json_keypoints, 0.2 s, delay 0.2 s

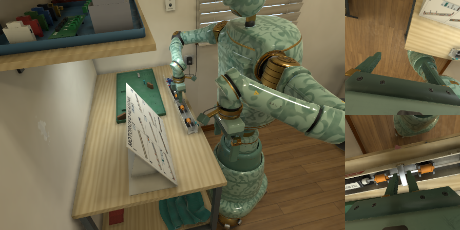R 325 -200 47, 0 0 -100, -2 100 0, 24. L 310 385 247, 0 1 -100, 0 -100 -1, 110. Base. Camera 539 814 735, -13 -78 -61, -98 21 -6
{"right": {"points": [324.9, -199.5, 166.8, 325.8, -221.4, 46.8, 324.9, -177.7, 46.8]}, "left": {"points": [310.3, 383.6, 367.3, 310.4, 319.6, 246.7, 310.4, 449.6, 247.8]}, "base": [0.0, 0.0, 0.000]}

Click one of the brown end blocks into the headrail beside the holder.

{"right": {"points": [327.2, -203.0, 182.4, 327.8, -224.9, 62.4, 327.2, -181.2, 62.4]}, "left": {"points": [310.4, 383.6, 367.2, 310.4, 319.6, 246.7, 310.4, 449.6, 247.7]}}
